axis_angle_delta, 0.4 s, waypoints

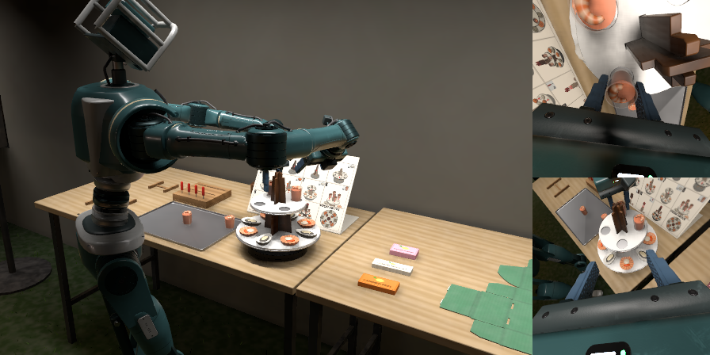R 521 -200 1110, 0 76 -65, 100 0 0, 75. L 533 76 955, 0 0 -100, -99 -14 0, 41. Base. Camera -198 -1380 1543, 41 85 -32, 90 -44 0

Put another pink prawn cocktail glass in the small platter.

right position: 0.0 0.0 0.0
left position: 0.0 0.0 -0.2; rotation: -0.02 -0.05 1.00 0.5; gripper: 5.7
base: 0.0 0.0 0.0
